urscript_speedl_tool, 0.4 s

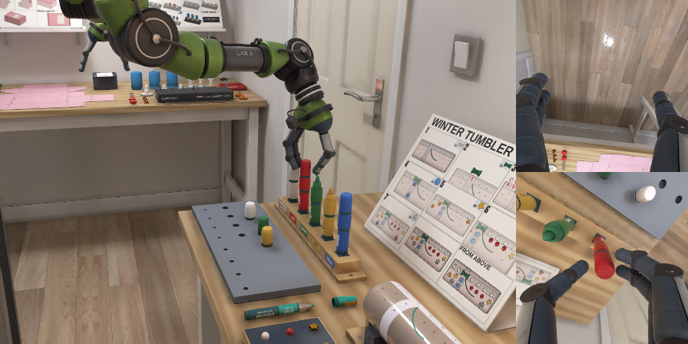R 118 384 1152, -6 100 6, -80 -9 60, 33, tips 0 -26 145, 12 24 147, -12 25 147. L -519 280 1857, 0 100 0, -93 0 -36, 126, tips 0 75 145, 12 -74 147, -12 -74 147. Base. Camera 519, 1 33 94, 100 -2 0

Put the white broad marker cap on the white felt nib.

speedl(in_tool([-0.001, 0.004, -0.052, 0.00, 0.00, 0.00]), a=5) # right
rq_move(189) # right
set_thumb([0.000, 0.000, 0.000]) # right
set_index([0.000, 0.000, 0.000]) # right
set_middle([0.000, 0.000, 0.000]) # right
speedl(in_tool([0.000, 0.000, 0.000, 0.00, 0.00, 0.00]), a=5) # left
rq_move(0) # left
set_thumb([0.000, 0.000, 0.000]) # left
set_index([0.000, 0.000, 0.000]) # left
set_middle([0.000, 0.000, 0.000]) # left
set_base([0.000, 0.000, 0.000])
